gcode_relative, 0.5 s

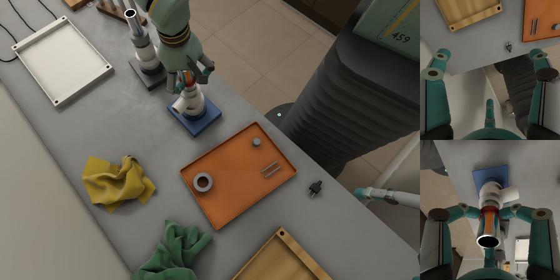R 425 -409 1037, -6 -2 -100, 63 -78 -3, 35, tips 0 -27 133, 22 13 132, -22 12 133. L 477 105 1121, 0 0 -100, 0 -100 0, 142, tips 0 82 147, 71 -41 147, -71 -41 147. Base. Camera 657 -151 1511, -26 -22 -94, -59 81 -3

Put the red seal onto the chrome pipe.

T1 G91 G1 X-0.1 Y-0.9 Z-12.8 A0.0 B0.0 C0.0 S20.5
T1 M100 (index) 1.4 0.9 1.6
